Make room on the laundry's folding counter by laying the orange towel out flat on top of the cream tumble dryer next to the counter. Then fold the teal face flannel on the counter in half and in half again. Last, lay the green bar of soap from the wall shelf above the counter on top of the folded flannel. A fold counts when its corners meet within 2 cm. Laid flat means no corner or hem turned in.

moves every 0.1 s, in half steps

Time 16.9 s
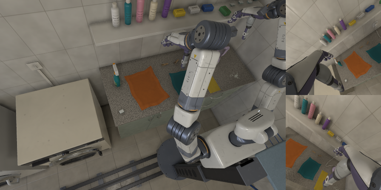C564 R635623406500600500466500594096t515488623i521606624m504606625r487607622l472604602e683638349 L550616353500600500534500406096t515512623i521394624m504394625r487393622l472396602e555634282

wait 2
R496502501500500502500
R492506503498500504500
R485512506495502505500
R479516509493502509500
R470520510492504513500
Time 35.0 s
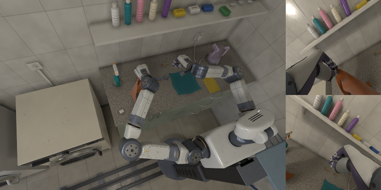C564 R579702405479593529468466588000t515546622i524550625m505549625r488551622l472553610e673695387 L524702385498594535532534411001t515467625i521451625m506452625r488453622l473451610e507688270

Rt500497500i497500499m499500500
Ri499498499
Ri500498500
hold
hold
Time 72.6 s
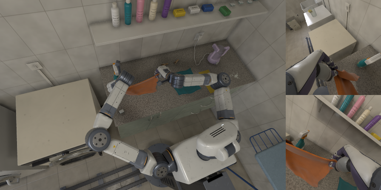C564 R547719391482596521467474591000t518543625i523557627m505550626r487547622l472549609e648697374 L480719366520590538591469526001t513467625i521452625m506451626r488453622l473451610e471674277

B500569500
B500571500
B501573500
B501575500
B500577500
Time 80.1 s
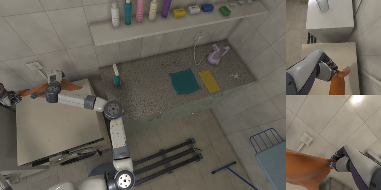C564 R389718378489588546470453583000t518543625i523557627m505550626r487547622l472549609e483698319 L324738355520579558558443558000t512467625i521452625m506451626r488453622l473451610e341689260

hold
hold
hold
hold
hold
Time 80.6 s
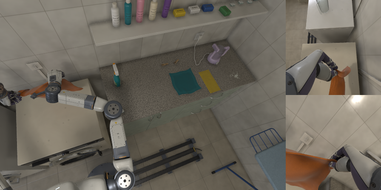C564 R389718378489588546470453583000t518543625i523557627m505550626r487547622l472549609e483698319 L324738355520579558558443558000t512467625i521452625m506451626r488453622l473451610e341689260

hold
hold
hold
hold
hold
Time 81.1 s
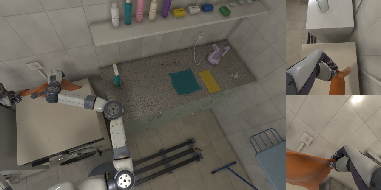C564 R389718378489588546470453583000t518543625i523557627m505550626r487547622l472549609e483698319 L324738355520579558558443558000t512467625i521452625m506451626r488453622l473451610e341689260

hold
hold
hold
hold
hold
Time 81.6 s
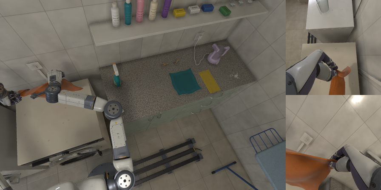C564 R389718378489588546470453583000t518543625i523557627m505550626r487547622l472549609e483698319 L324738355520579558558443558000t512467625i521452625m506451626r488453622l473451610e341689260

hold
hold
hold
hold
hold
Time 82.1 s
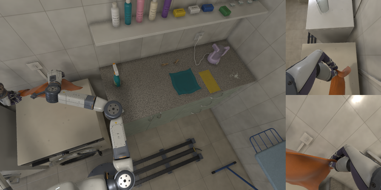C564 R389718378489588546470453583000t518543625i523557627m505550626r487547622l472549609e483698319 L324738355520579558558443558000t512467625i521452625m506451626r488453622l473451610e341689260

hold
hold
hold
hold
hold
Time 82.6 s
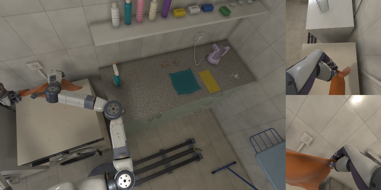C564 R389718378489588546470453583000t518543625i523557627m505550626r487547622l472549609e483698319 L324738355520579558558443558000t512467625i521452625m506451626r488453622l473451610e341689260

hold
hold
hold
hold
R502526498498500502500 L498516498
R502552498498498504500 L497534496
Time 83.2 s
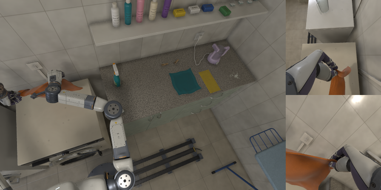C564 R389719378489588546470453583000t518543625i523557627m505550626r487547622l472549609e483699319 L324738355520579558558442558000t512467625i521452625m506451626r488453622l473451610e341689260

R502576498496498503500 L495550493
R502580496495498505500e517538506 L497552494
R505582489495498505500 L498554488
R509582477493498505500 L501556476500500502500e475512479
R514578457490498501500 L508556457500502502500e462504465
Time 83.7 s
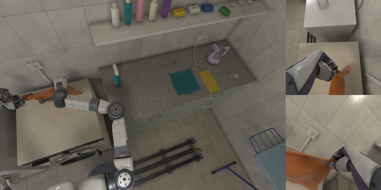C564 R389738376485589542470455584000t518543625i523557627m505550626r487547622l472549609e487709321 L323751352520579558558443558000t512467625i521452625m506451626r488453622l473451610e336694257

R518576440486500498500 L514556441498504502500e456498448
R521572428484500498500 L515556429
R520574424484502498500 L517556428498504502500
R522574426484502498500 L517558430498504502500
R519574428482500498500e516530500 L519558432498506502500
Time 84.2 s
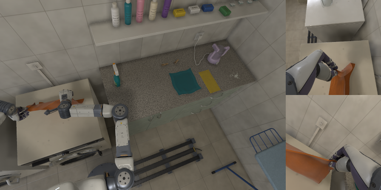C564 R394756360486594532470466589000t518542625i523557627m505550626r487547622l472549609e492717321 L326764337520580557561445557000t512467625i521452625m506451626r488453622l473451610e326695244

R521574428482500498500 L517560430496506501500
R522574426482502498500 L517558430496506503500e475510458
R520572424484502498500 L517556430494506503500e479504461
R522572424484502498500 L519556430493508505500e481508463
R522574426484502498500 L519558430491510505500e479530463
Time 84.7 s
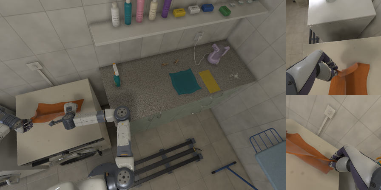C564 R399774342487597519471478593000t518542625i523557627m505550626r487547622l472549609e496725320 L331778320520582553565448555000t512467625i521452625m506451626r488453622l473451610e320698234

R522574426484502500500 L519556430491510505500e480536465
R522574426482502500500 L519556430491510507500e482534465
R522574426482502498500 L519556432491510507500e486536470
R521570430484502498500 L519556434491512507500e487534472
R518568436484502498500 L516556440491512507500e489540474
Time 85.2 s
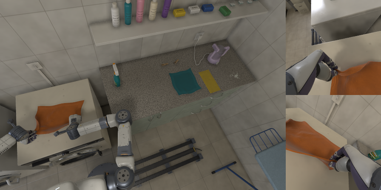C564 R404791324488599506472491596000t518542625i523557627m505550626r487547622l472549609e498735318 L335792303520587545573456553000t512467625i521452625m506451626r488453622l473451610e316706226

R513562449484500498500 L514554451493512509500e494536485
R509554465486500496500e503522494 L511548465493510509500e499532496
R504532482e501520492 L506530483495508507500
Re501510494
R502504498498500500500
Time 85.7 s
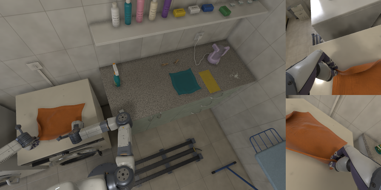C564 R406802315490599497473500596000t518542625i523557627m505550626r487547622l472549609e498742316 L337801295518590539579463549000t512467625i521452625m506451626r488453622l473451610e315712225

hold
hold
hold
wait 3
Lt506466485
Rt500529486i497482492m499495496r500503500l499504501 Lt506471489i498513494m499507496r499496500l498497500
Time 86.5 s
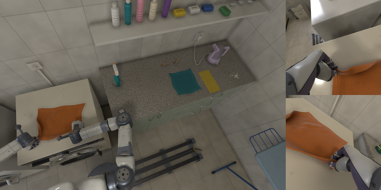C564 R407801315490599497472500596000t518542625i523557627m505550626r487547622l472549609e498742316 L337801295518590539579463549000t512467625i521452625m506451626r488453622l473451610e315712225

Rt498505496i498502499m499511500r499514502l497515503 Lt504491497i500493501m498490500r499483502l497485502
Rt497481500i499516499m499527502r498529501l499527502 Lt503512500i499475501m498476500r499473501l499472501
Rt498476500i499519498m500528500r499528500l501527500 Lt502520500i496470501m499472501r500474501
Rt498468500i499519498m500522499r501520499 Lt501526500i497474498m500480499r501485499
Rt499482499m500509498r502508498l502509498 Lt500514500i499487499m500490499r501492498l502491498
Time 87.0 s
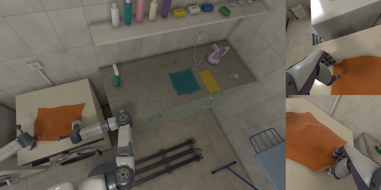C564 R407801315490599497472500596045t515518625i521577625m504579625r487578622l472579610e498742316 L337801295518590539579463549048t515485624i521422625m504423626r487424623l471423611e315712225

Rt499492499i500504500m500503500 Lt500504500i499496500r501496498
Rt500499500
Li500501500r500498500
Rm500499500
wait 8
R500500498 L498500500498502502500
R503500494 L494502499495504505500e500508500
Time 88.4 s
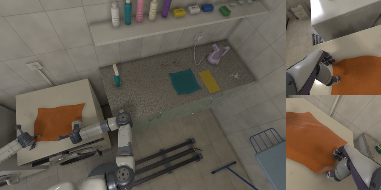C564 R407801315490599497472500596050t515514624i521579625m504579625r488579621l473582609e498742316 L337801295518590539579463549050t515486625i521421625m504421625r487420622l473418609e315712225

R503502492 L490502499493508509500
R505504493498500500500 L488502496493508511500e501510504
R505504493 L490502499493508511500e503506508
R505502493496500499500 L490502499493508511500e503506508
R505502491 L490502499491508511500
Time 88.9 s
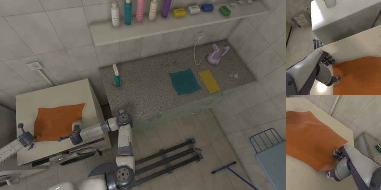C564 R408802314490599496472502596050t515514624i521579625m504579625r488579621l473582609e499742316 L334802295512594533585473546050t515486625i521421625m504421625r487420622l473418609e316714226

R505504491 L490504499491508511500
R505504491498500500500 L488502498493508511500
R505502491 L486502498493510511500
R505502489496500498500 L484502496493510511500
R508502487496500498500 L482504496492512513500
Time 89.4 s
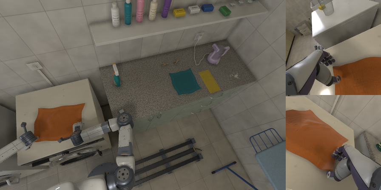C564 R409803311491599494472503596050t515514624i521579625m504579625r488579621l473582609e500743315 L331802294506597525590484541050t515486625i521421625m504421625r487420622l473418609e317714229

R508504485496500498500 L480504495492514515500e500516498
R510504485496500499500 L479506493492514515500
R510504485496500499500 L477506491492512515500
R510502485496500499500 L477504493492512513500
R510504483496500499500 L475504493492514513500
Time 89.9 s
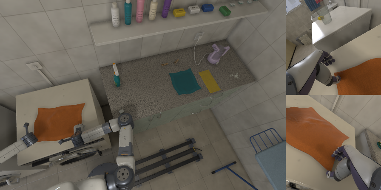C564 R411803307492599490472507596050t515514624i521579625m504579625r488579621l473582609e501744315 L326804292497598519595497531050t515486625i521421625m504421625r487420622l473418609e317716228

R510502483496500499500 L471504492492516513500
R511502479496500498500e502498500 L464504485492518513500e493510475
R511500473e500498500 L456502482493520511500e486510464
R511494473 L450496478493522507500
R511486475 L452484480493526505500
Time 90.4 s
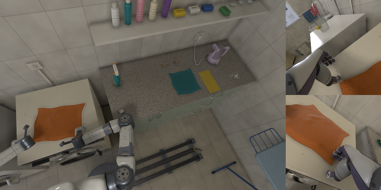C564 R414803302493599488473509596050t515514624i521579625m504579625r488579621l473582609e502745315 L316804289490599514598508516050t515486625i521421625m504421625r487420622l473418609e315717223

R511462491504498502500 L466460486494530501500
R509434509510496503500 L483430492495534495500
R506422519514494504500e510456517 L494418497495534491500
R506432517514496504500e506460515 L498428498497530492500
R503456510 L500454500499520496500
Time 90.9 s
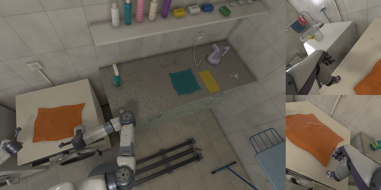C564 R416790303490599495470501595050t515514624i521579625m504579625r488579621l473582609e504738317 L312790286496599511599505490050t515486625i521421625m504421625r487420622l473418609e312710207

R501480506 L500480500
R499496504500498500500
hold
hold
hold
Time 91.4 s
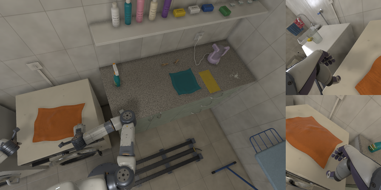C564 R416788304490599497469500595050t515514624i521579625m504579625r488579621l473582609e504737318 L312787286497599511599504486050t515486625i521421625m504421625r487420622l473418609e311710205

hold
R500500498 L500500500
R500498498 L500498500
hold
hold
hold
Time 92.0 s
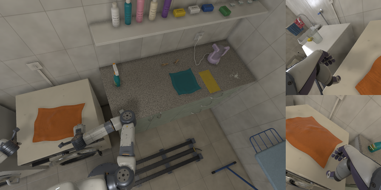C564 R416787304490599497469500595050t515514624i521579625m504579625r488579621l473582609e504737318 L312787286497599511599504486050t515486625i521421625m504421625r487420622l473418609e311710205

R502496512t500502500i500499500r500498500l500498500 L521496511498510498500t500498500i500501500m500501500r500502500l500502500
R509490525t500507500i500497500m500498500 L545490524498520498500t500493500i500503500m500502500
R515482540t500501500i500499500m501500500 L571482541500530498500t500499500i500501500m500501500e504488533
R518478547t500507500i500496500m500497500 L585478547500536500500t500493499i500504500m500503500e505484541
R518476551500498500500t500498500i500499500m500499500 L588476552500540500500t500502500i500501500m500501500e508486547
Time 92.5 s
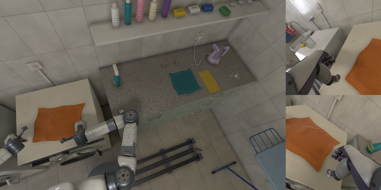C564 R418785310490599497469500595045t515518624i521577625m504578625r488578621l473580609e509734318 L323784293500599511595503470045t515482625i521423625m504422625r488422622l473420609e312708210

R518478551i500501500 L590478552498540500500e510488552
R518478551i500501500 L590478552498540498500i500499500m500499500e510486550
R516476550i500501500 L592476552498540498500e513486554
R518476551500498500500 L592476552500540498500e517486557
R518476551 L592476552500540498500e517484555
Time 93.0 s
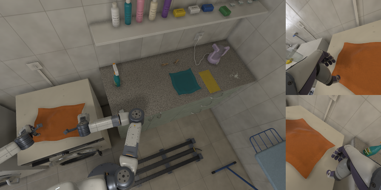C564 R423778323490599496467500595046t515516624i521577625m504577625r488578621l473580609e517729319 L347778306504600509578502438046t515484625i521423625m504423625r488422622l473420609e315705223

R518478551 L592478552500540498500e521484557
R518476551 L590478552498540498500
R518474551 L590476552498540498500
R518478549500498500500 L590478552498540498500
R518478549 L590476552500540498500e533484559
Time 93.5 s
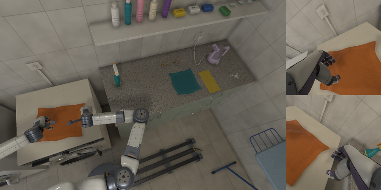C564 R427773335490599496466500594046t515516624i521577625m504577625r488578621l473580609e523724318 L369773318508600505553500415046t515484625i521423625m504423625r488422622l473420609e321702237

R516478548 L586478549500540500500e535482557
R513482540 L573480542500532500500e530482546
R510486532 L556486531500524498500
R506492517 L532492518500514498500
hold
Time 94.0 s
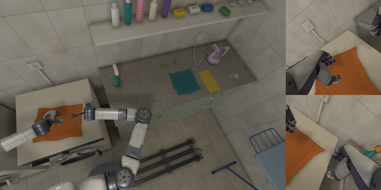C564 R430770343490599496466500594046t515516624i521577625m504577625r488578621l473580609e527722318 L383769326509600503534500406046t515484625i521423625m504423625r488422622l473420609e327699247

hold
hold
R500500500
B500496500
B500491500
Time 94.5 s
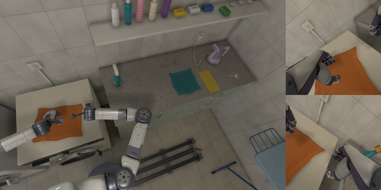C564 R430769343490599496466500594046t515516624i521577625m504577625r488578621l473580609e527722318 L384769326510599503534500406046t515484625i521423625m504423625r488422622l473420609e328699247

B500485500
B500480500
B500474500
B500469500
B500465500
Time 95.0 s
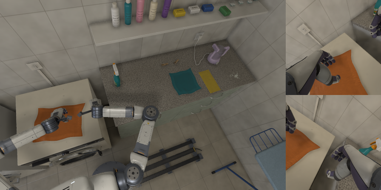C564 R442769347490599496466500594046t515516624i521577625m504577625r488578621l473580609e537722322 L396769331510599503534500406046t515484625i521423625m504423625r488422622l473420609e338699251

B500461500
B499456500
B499452500
B500448500
B500444500
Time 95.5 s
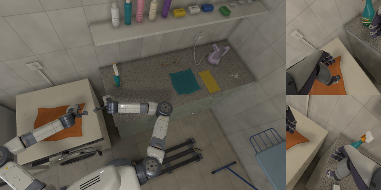C564 R465769355490599496466500594046t515516624i521577625m504577625r488578621l473580609e559722329 L419769339510599503534500406046t515484625i521423625m504423625r488422622l473420609e360699259

B500441500
B500437500
B500434499
B500431499
B500429500
